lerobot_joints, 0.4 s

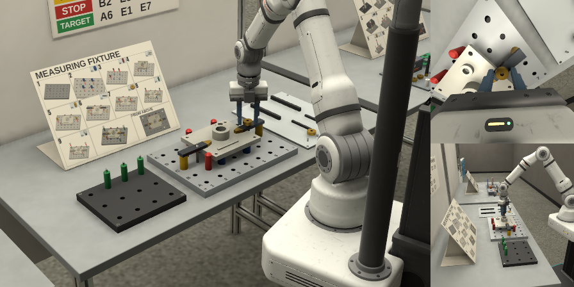R joints 33 31 107 0 42 -160, 490 -283 93, -1 0 -100, -80 -59 0, 38. Torso joints 535. Camera -390 1185 949, 49 -72 -48, -83 -56 0
{"j1.pos": 33.3, "j2.pos": 31.5, "j3.pos": 106.6, "j4.pos": -0.1, "j5.pos": 42.2, "j6.pos": -159.7, "grip.pos": 35, "t1.pos": 535.3}

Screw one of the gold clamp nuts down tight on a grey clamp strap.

{"j1.pos": 33.3, "j2.pos": 31.5, "j3.pos": 106.6, "j4.pos": -0.1, "j5.pos": 42.2, "j6.pos": -159.7, "grip.pos": 0, "t1.pos": 535.3}
